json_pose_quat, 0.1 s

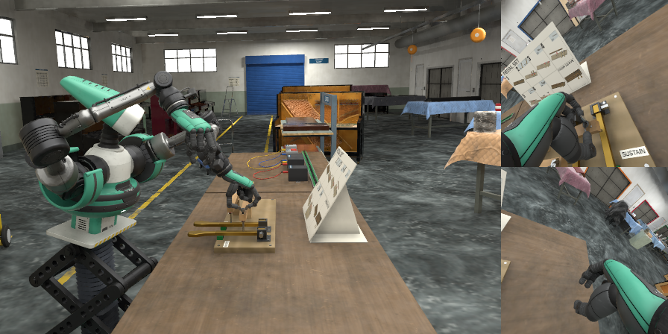R 538 -259 1183, -1 0 -100, 97 -24 -1, 31, tips 15 24 125, 24 69 125, 7 70 125, -10 40 66, -22 39 60. L 557 18 970, -1 -1 -100, -89 -46 1, 19, tips 17 -23 106, 17 -70 107, 6 -45 63, -10 -43 56, -22 -42 51. Base. Camera 1030 -1336 1376, -31 93 -18, 95 31 -2
{"right": {"position": [0.538, -0.259, 1.183], "rotation": [0.002, -0.788, -0.616, 0.003], "gripper": 0.031, "thumb": [0.015, 0.024, 0.125], "index": [0.024, 0.069, 0.125], "middle": [0.007, 0.070, 0.125], "ring": [-0.010, 0.040, 0.066], "little": [-0.022, 0.039, 0.060]}, "left": {"position": [0.557, 0.018, 0.970], "rotation": [0.005, 0.856, -0.517, -0.002], "gripper": 0.019, "thumb": [0.017, -0.023, 0.106], "index": [0.017, -0.070, 0.107], "middle": [0.006, -0.045, 0.063], "ring": [-0.010, -0.043, 0.056], "little": [-0.022, -0.042, 0.051]}, "base": [0.000, 0.000, 0.000]}

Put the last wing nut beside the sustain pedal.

{"right": {"ring": [-0.010, 0.040, 0.065], "little": [-0.021, 0.039, 0.060]}, "left": {"position": [0.558, 0.017, 0.969], "gripper": 0.004, "thumb": [0.017, -0.031, 0.103], "index": [0.018, -0.060, 0.104], "ring": [-0.010, -0.042, 0.056], "little": [-0.021, -0.041, 0.051]}}
